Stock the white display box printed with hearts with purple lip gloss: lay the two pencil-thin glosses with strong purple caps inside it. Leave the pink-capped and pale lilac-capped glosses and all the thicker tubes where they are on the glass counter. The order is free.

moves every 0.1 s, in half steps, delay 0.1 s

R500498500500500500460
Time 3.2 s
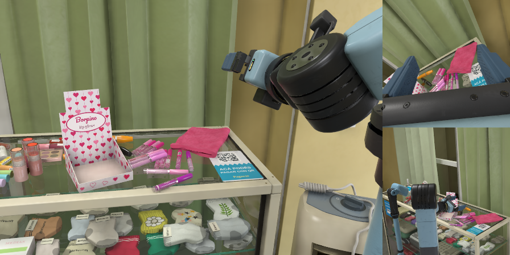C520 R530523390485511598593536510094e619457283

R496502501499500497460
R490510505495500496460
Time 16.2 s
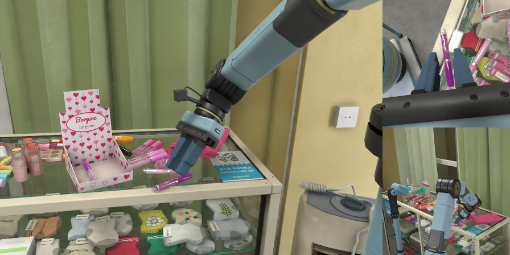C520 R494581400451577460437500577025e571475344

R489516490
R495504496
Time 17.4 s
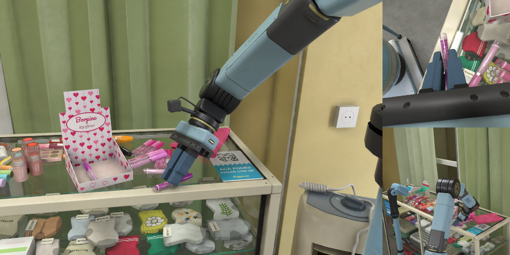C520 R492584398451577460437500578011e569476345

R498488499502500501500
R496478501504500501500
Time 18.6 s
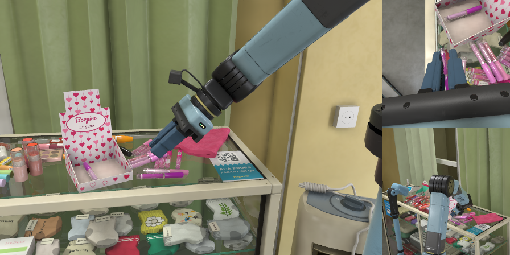C520 R483567402427568497477479595012e579466329

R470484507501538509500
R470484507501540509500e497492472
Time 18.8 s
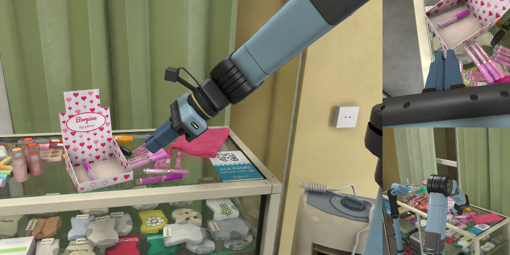C520 R480565402425566508491478597000e580465325

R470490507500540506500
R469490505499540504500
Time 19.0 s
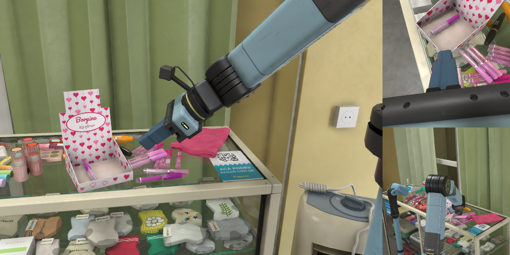C520 R477564403425563519506478597000e580464323

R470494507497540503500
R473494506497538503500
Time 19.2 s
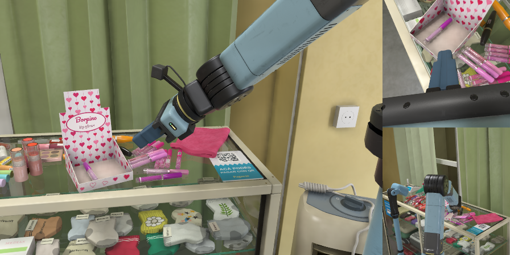C520 R474564404428563529521479596000e579464321

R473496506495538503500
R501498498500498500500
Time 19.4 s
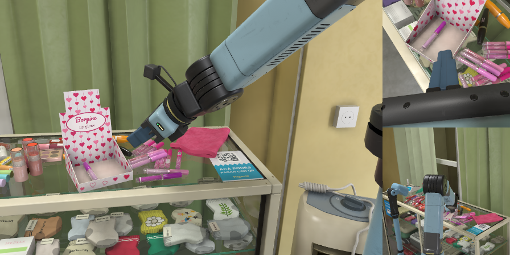C520 R471564405432562538534481592000e578464320

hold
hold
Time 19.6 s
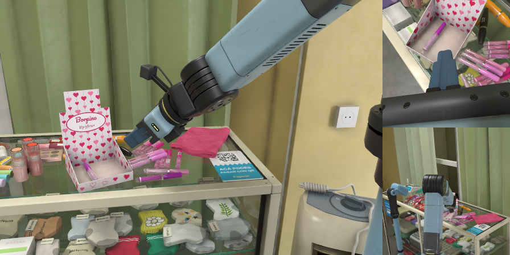C520 R472564405431563536531481593000e577464320

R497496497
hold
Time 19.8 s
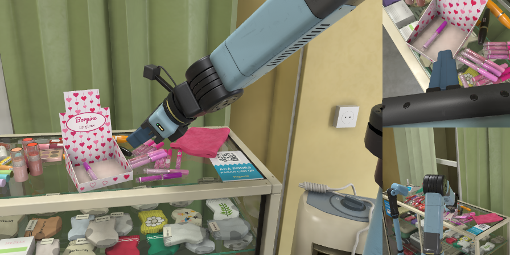C520 R471564404430563535530481593000e578464320

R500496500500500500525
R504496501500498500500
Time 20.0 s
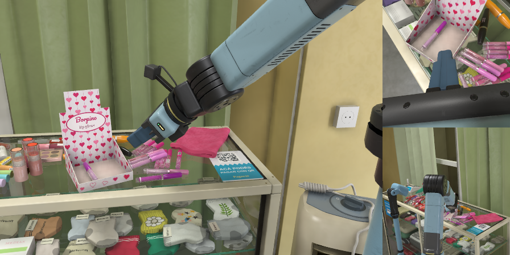C520 R472564405430563535530481593000e578464320

R508496501498494499500
R516496501494488498500
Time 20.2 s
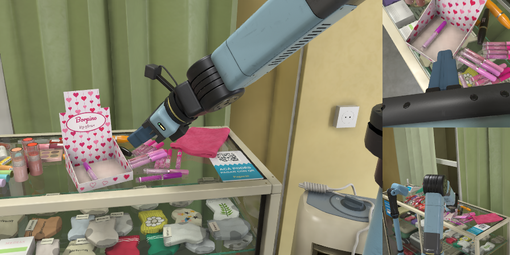C520 R472564405430563534529481594003e578464320

R525496502493482496500
R534498505489476494500
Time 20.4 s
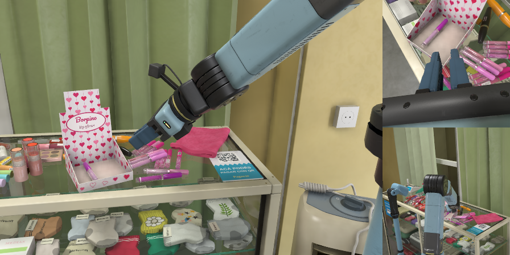C520 R474563405429564529524483596021e579464320

R542498507488470492500
R547500509488468492500
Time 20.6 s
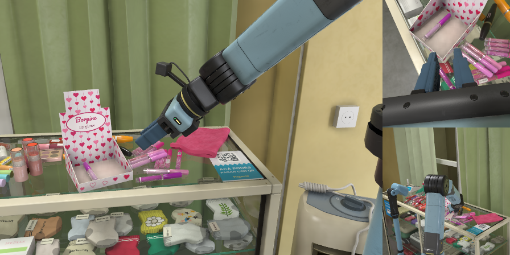C520 R478564406428567520515486598025e579464321

R549500505489466490500
R550502508489466488500
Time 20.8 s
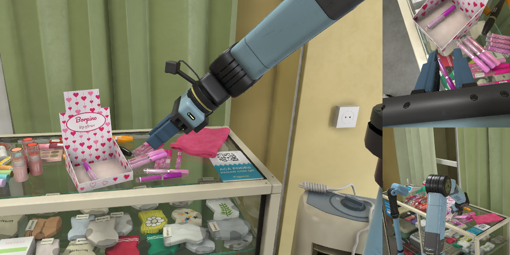C520 R483564406428569509502490599025e580464323

R550504508489468488500
R546508507491470489500
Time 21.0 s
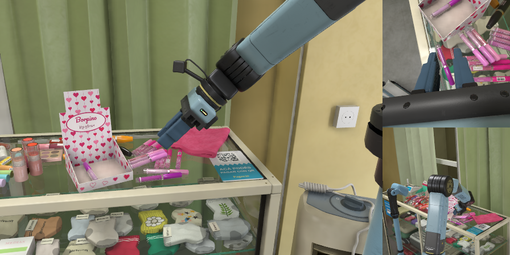C520 R489564407431573497490494599025e580465326

R538510506495474490500
R522510503496482492500
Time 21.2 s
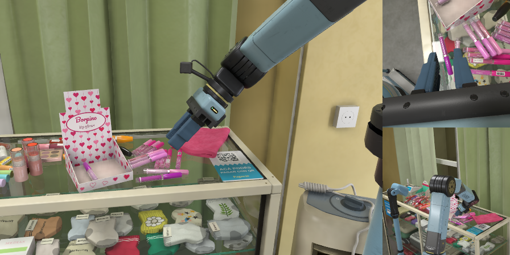C520 R493566408435575488479497598025e580466330

R507510498497488495500
R499508497499492497500
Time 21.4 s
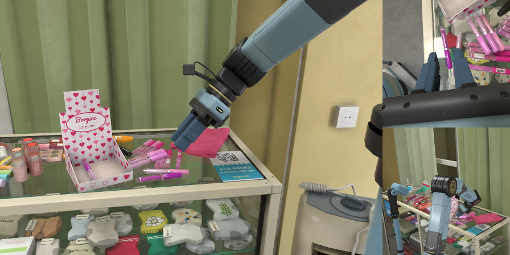C520 R495567408438576484474499596025e579467332

hold
hold
